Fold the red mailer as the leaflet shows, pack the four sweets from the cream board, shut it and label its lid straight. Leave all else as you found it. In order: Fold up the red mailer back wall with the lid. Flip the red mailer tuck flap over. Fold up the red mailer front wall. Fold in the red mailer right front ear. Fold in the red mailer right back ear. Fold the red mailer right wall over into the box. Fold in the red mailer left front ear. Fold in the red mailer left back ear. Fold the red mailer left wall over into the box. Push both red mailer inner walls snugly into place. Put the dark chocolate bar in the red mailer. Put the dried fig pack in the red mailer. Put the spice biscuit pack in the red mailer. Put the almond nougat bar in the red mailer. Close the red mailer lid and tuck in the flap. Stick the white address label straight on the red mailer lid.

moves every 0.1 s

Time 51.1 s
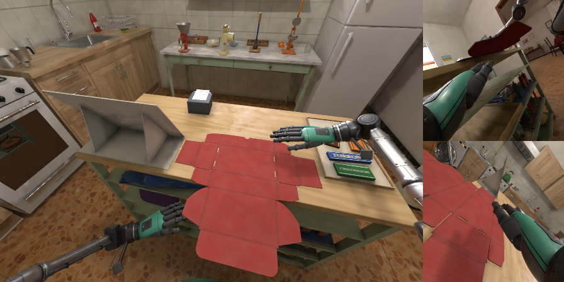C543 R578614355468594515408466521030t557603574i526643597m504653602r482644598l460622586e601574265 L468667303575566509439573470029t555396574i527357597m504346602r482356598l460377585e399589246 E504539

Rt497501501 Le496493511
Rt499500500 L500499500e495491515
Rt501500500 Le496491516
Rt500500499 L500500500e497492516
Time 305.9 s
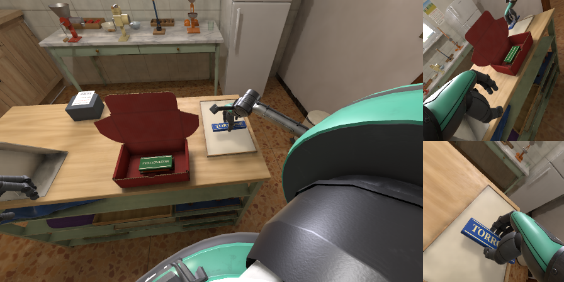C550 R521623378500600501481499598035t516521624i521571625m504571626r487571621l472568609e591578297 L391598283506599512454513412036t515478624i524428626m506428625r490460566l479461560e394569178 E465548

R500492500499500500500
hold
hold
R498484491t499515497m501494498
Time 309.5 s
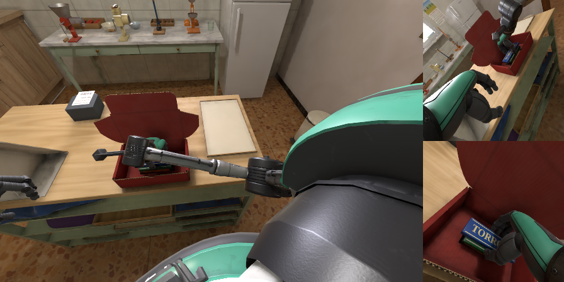C550 R449629335500600501487499599041t514518624i521574625m504573625r488575622l472572609e537595300 L391598283506599512454513412036t515478624i524428626m506428625r490460566l479461560e394569178 E465548

Rt500496500m500510500l500511500
hold
Rm500501500
Rt501499500m500498500r499500500
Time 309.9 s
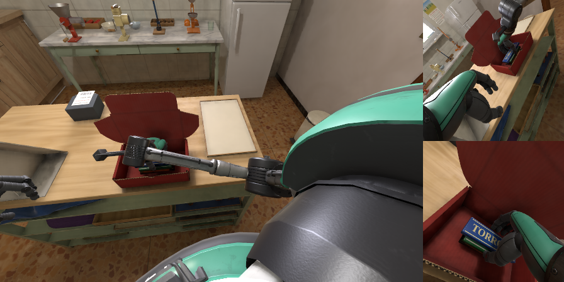C550 R449629335500600500487500599052t514514624i521579625m504582625r488581622l472582609e537595300 L391598283506599512454513412036t515478624i524428626m506428625r490460566l479461560e394569178 E465548

hold
R500495500
R499487500e499496506
R499478500
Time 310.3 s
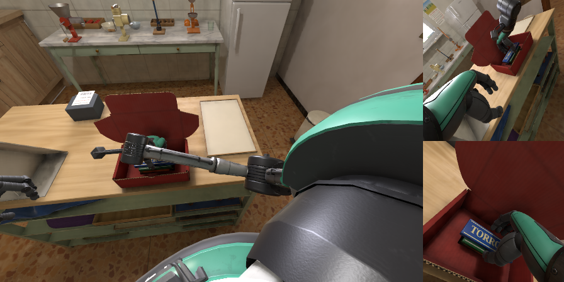C550 R449625335500600500487499599052t515513624i521579625m504581625r487581622l472582609e537594301 L391598283506599512454513412036t515478624i524428626m506428625r490460566l479461560e394569178 E465548

R499472500
R499472500
R500477500
R500486500
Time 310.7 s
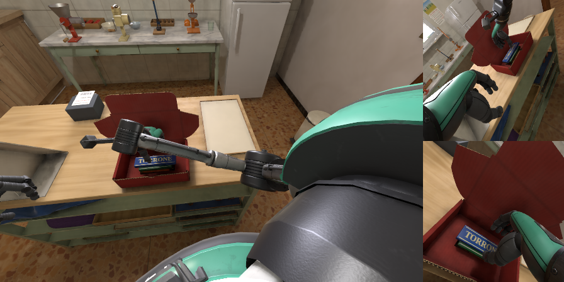C550 R449615335500600500487500599052t515513624i521579625m504581625r487581622l472582609e535592303 L391598283506599512454513412036t515478624i524428626m506428625r490460566l479461560e394569178 E465548

hold
hold
hold
R501487495501496502500 L499495502501497499500
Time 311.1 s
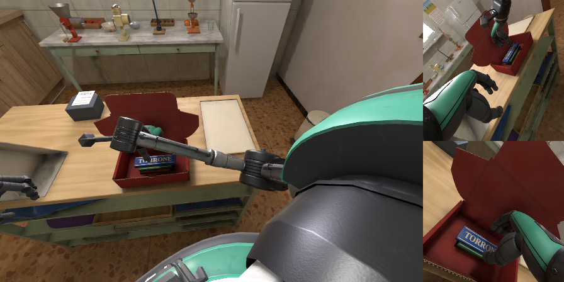C550 R449614335500600500487500599052t515513624i521579625m504581625r487581622l472582609e534592304 L391598283507599512455514412036t515478624i524428626m506428625r490460566l479461560e394569178 E465548

R503474490503492504500 L497490505502494499500
R504462487505490505500 L495484507503491498500
R504456487506488506500e509494510 L493480510504489498500
R504451493507485507500e512491514 L492476512505486497500
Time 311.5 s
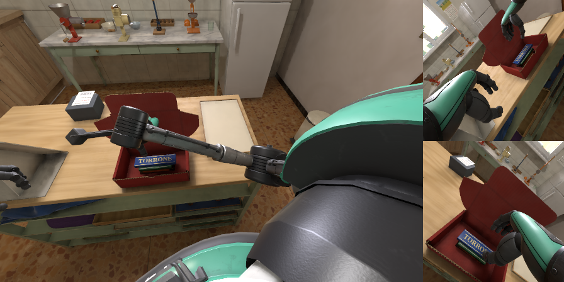C550 R450597330491599508471490595052t515513624i521579625m504581625r487581622l472582609e538591306 L388591287507598518468519407036t515478624i524428626m506428625r490460566l479461560e394568178 E465548

R502449501507483508500e512489516 L491474513505485497500
R495446512507482509500e507486517 L491473514505484497500
R490446521507482509500e504484518 L491472514506484497500
R498448531507483509500e512483518 L491472513506484497500
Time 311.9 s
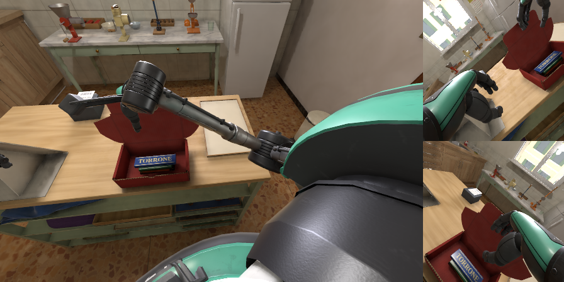C550 R447574336475596514449475582052t515513624i521579625m504581625r487581622l472582609e541585314 L384579293507596527492528404036t515478624i524428626m506428625r490460566l479461560e393567179 E465548

R511453538507485509500e523484516 L491473513505484497500
R526465541505489507500 L492472514505484497500
R538478541504492505500 L492472514506484497500
R543487537503494504500 L492473514506484497500
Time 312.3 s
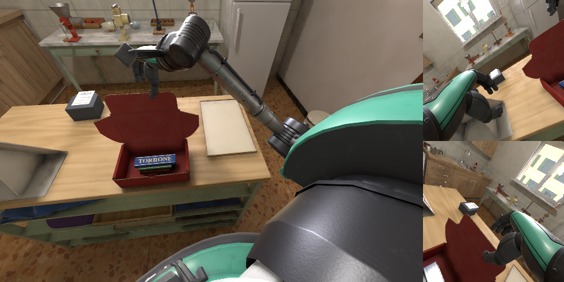C550 R459561353465592516440464571052t515513624i521579625m504581625r487581622l472582609e554579318 L380567299504593536516535408036t515478624i524428626m506428625r490460566l479461560e391566183 E465548

R542491532502495503500 L492474513505485497500
R535492534502496502500 L492477511505486497500
R528492537502496502500 L493481509504488498500
R520493533501497502500 L495486507503492499500
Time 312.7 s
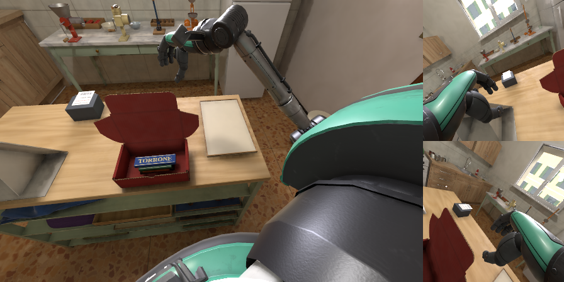C550 R473557368461590516436460566052t515513624i521579625m504581625r487581622l472582609e568576317 L377558304500591542535539415036t515478624i524428626m506428625r490460566l479461560e390567189 E465548

R513495525501498502500 L497490505502495499500
R506497514 L498495503501497499500
hold
hold
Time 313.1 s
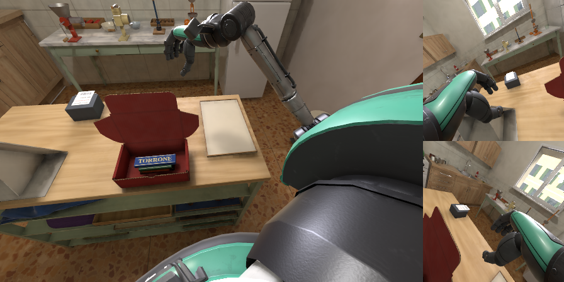C550 R475556373459590516436459565052t515513624i521579625m504581625r487581622l472582609e570575317 L376556305500590543538540417036t515478624i524428626m506428625r490460566l479461560e390567191 E465548

hold
hold
B500501499
B499505492
B497513478
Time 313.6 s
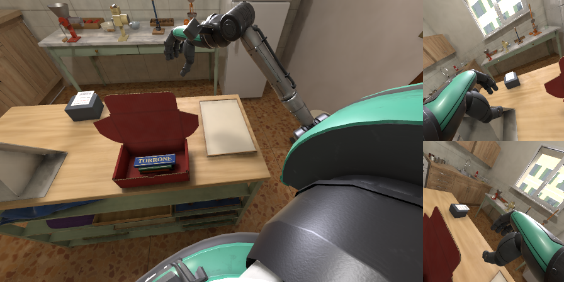C550 R475556373459590516436459565052t515513624i521579625m504581625r487581622l472582609e569575317 L376556305499590543538540417036t515478624i524428626m506428625r490460566l479461560e389567191 E465548

B496523463
B495532450
B495539439
B494543431
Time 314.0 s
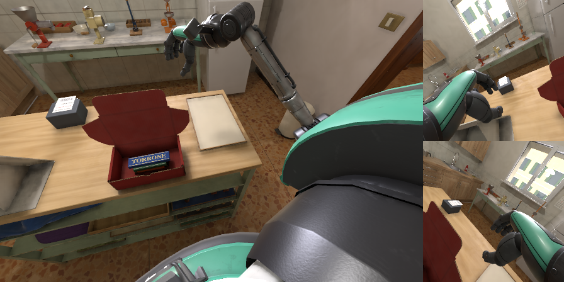C550 R475556373459590516436459565052t515513624i521579625m504581625r487581622l472582609e569575317 L376556305499590543538540417036t515478624i524428626m506428625r490460566l479461560e389567191 E465548

B494545428
B494545428
B494542433
B494537441
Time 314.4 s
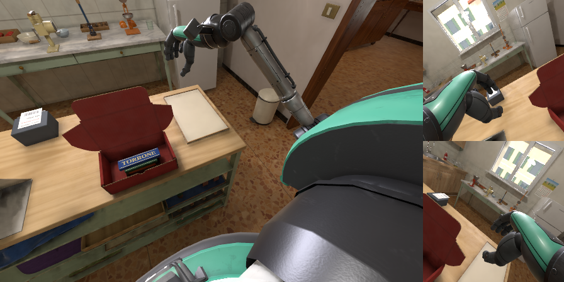C550 R475556373459590516436459565052t515513624i521579625m504581625r487581622l472582609e570575317 L376556305500590543538540417036t515478624i524428626m506428625r490460566l479461560e390567192 E465548

B495530452
B497521466
B498511482
hold
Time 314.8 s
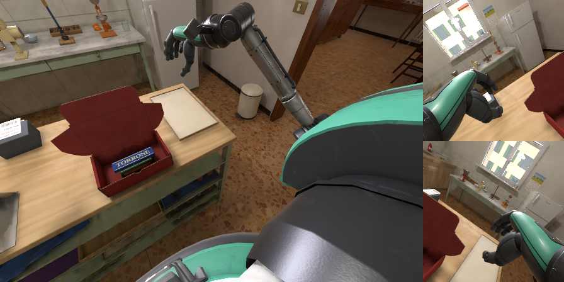C549 R475556373459590517436459565052t515513624i521579625m504581625r487581622l472582609e571575318 L376556305500590544538540417036t515478624i524428626m506428625r490460566l479461560e391567192 E465548

hold
hold
hold
hold
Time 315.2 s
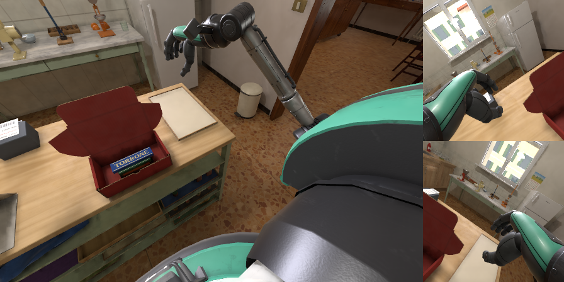C550 R475556373459590516436459565052t515513624i521579625m504581625r487581622l472582609e569575317 L376556305499590543538540417036t515478624i524428626m506428625r490460566l479461560e390567191 E465548

hold
hold
hold
R501501500 L501501500
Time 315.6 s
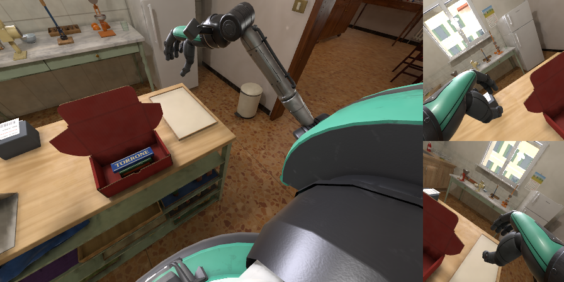C550 R475556373459590516436459565052t515513624i521579625m504581625r487581622l472582609e570575317 L376556305500590543538540417036t515478624i524428626m506428625r490460566l479461560e390567191 E465548

R500506500e502505501 L500506500e500507501
R499515500e503512503 L499515500e499516501
R499524500e503519503 L499524501e498523501
R499526501e504521503 L499525501e498525500
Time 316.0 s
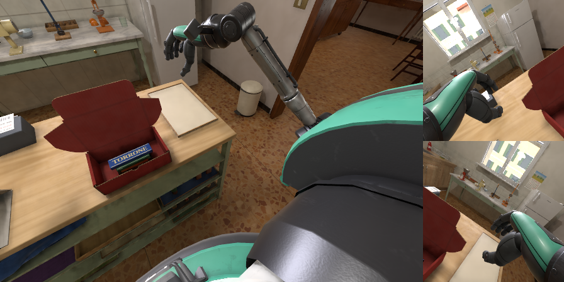C550 R476557372459590516436459565052t515513624i521579625m504581625r487581622l472582609e572574317 L377557304500590543538540417036t515478624i524428626m506428625r490460566l479461560e390567190 E465548

R500523501500500500500e504521503 L500523500e498524501
R501518500e502519505 L501518499e497522502
R501509499e502513505 L501510499e497516503
Re502504503 L501502499
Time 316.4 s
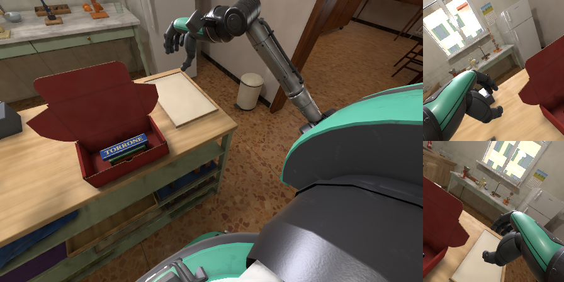C552 R478555369459590516436459565052t515513624i521579625m504581625r487581622l472582609e575572315 L379556301500590543538540417036t515478624i524428626m506428625r490460566l479461560e391567188 E465548

R501498499 L500497499
hold
hold
hold
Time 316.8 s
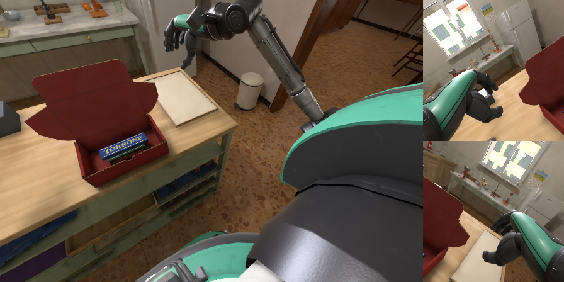C552 R478555369459590516436459565052t515513624i521579625m504581625r487581622l472582609e575571316 L379554301500590543538540417036t515478624i524428626m506428625r490460566l479461560e391566188 E465548

Lt500501500i500498500
Lt500511501i500486499m500493500r500500503
Lt499531499i499469496m500479499r499495523l501502509
Lt499545491i498453486m499461493r496465546l498486536
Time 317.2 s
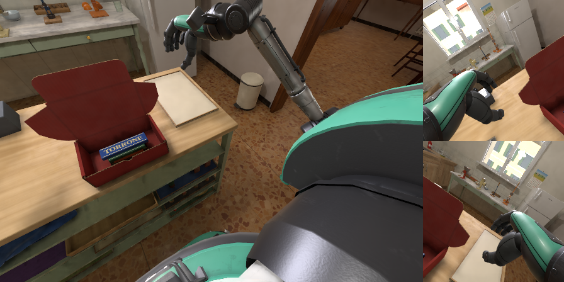C552 R478555369459590516436459565052t515513624i521579625m504581625r487581622l472582609e575571315 L379555301500590543538540417060t515491625i524412625m506419625r490460573l479462562e391566188 E465548

Lt499543483i497459483m498455486r495424538l493447543
Lt499528484i498475486m498464484r498418513l489419517
Lt500513490i499490493r501447493l493433490
Lt502505495r502483493l498468482
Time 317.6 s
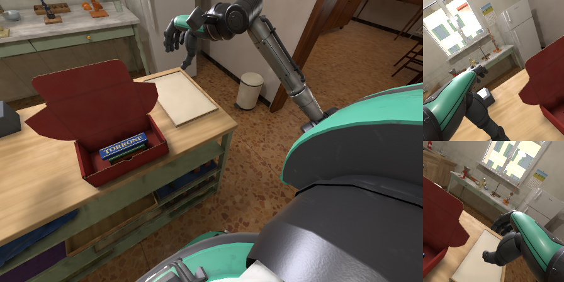C552 R478555369459590516436459565052t515513624i521579625m504581625r487581622l472582609e575571315 L379555301500590543538540417096t514534609i521371608m504372610r486376609l469387596e391566188 E465548

Lt502502497r501493495l501491490
Ll500495495 E505499
Ll499495494 E526494
E559487
